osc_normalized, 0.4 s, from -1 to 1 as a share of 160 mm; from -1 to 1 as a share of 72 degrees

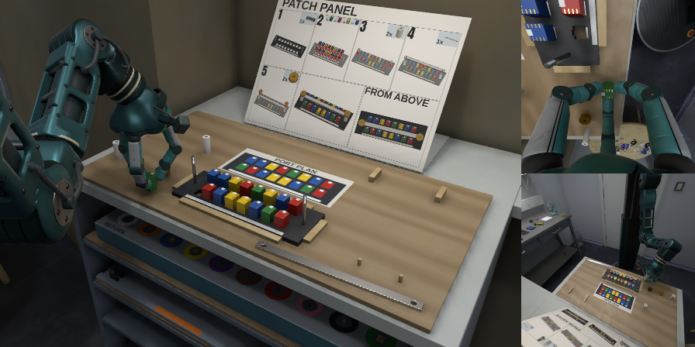R 504 -22 43, 0 0 -100, -53 85 0, 16, tips 0 -18 151, 16 9 151, -12 7 150. Base. Camera -178 -289 464, 86 9 -51, 10 -99 0

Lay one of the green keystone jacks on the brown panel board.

[0.000, 0.001, -0.045, 0.000, 0.000, 0.000, 0.98, 0.003, 0.008, -0.005, -0.009, -0.009, -0.008, 0.012, -0.009, -0.009, 0.000, 0.000, 0.000]
